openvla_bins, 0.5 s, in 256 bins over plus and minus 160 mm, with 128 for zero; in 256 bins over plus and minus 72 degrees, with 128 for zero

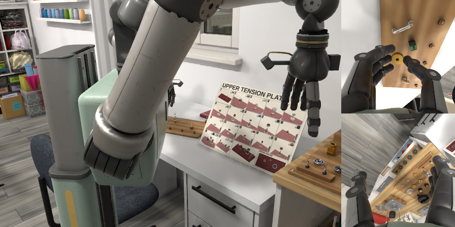R 290 3 674, 4 94 35, 11 -35 93, 126, tips 0 -75 145, 23 74 147, 0 74 147, -23 74 147. L -23 -50 1629, 3 94 35, -44 33 -83, 21, tips 0 19 145, 23 -15 146, 0 -20 147, -23 -15 146. Base. Camera 629, -4 -93 -35

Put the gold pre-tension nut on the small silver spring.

128 128 128 128 128 128 255 128 128 128 128 128 128 128 128 128 128 128 128 205 109 136 128 121 125 11 128 125 127 128 129 128 128 128 128 128 129 128 128 128 128
